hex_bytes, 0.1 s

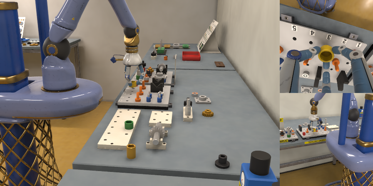R -39 388 1412, 0 100 0, 39 0 92, 32, tips 0 -24 146, 20 12 146, -21 12 146. Base. Camera 446, 0 30 95, 100 1 0

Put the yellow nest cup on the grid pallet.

800800800800800800E1A800800800800800800800800800800800800
